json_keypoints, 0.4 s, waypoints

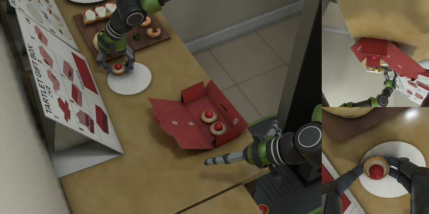R 490 -304 27, 0 0 -100, -95 32 0, 39, tips 0 -28 145, 12 27 146, -12 28 146. L 327 163 90, -2 -72 -70, 100 1 -4, 126, tips 0 103 127, 12 -102 129, -12 -101 129. Base. Camera 723 640 1014, -23 -58 -78, -90 44 -7
{"right": {"points": [490.1, -303.8, 147.2, 517.6, -313.4, 27.2, 462.0, -294.6, 27.3], "thumb": [0.0, -28.0, 145.3], "index": [11.5, 27.5, 146.5], "middle": [-11.5, 28.1, 146.5]}, "left": {"points": [329.6, 248.6, 173.4, 400.3, 163.4, 87.0, 254.3, 161.7, 92.7], "thumb": [0.0, 103.1, 126.7], "index": [11.5, -102.2, 128.6], "middle": [-11.5, -101.3, 129.2]}, "base": [0.0, 0.0, 0.000]}

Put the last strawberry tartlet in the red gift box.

{"right": {"points": [489.9, -304.3, 182.2, 510.4, -310.7, 62.1, 468.8, -296.6, 62.3], "thumb": [0.0, -23.3, 143.8], "index": [11.5, 23.4, 145.5], "middle": [-11.5, 23.5, 145.9]}, "left": {"points": [329.4, 248.7, 173.5, 400.1, 163.6, 87.1, 254.2, 161.9, 92.7], "index": [11.5, -102.5, 128.4], "middle": [-11.5, -102.5, 128.2]}, "base": [0.0, 0.1, 0.000]}
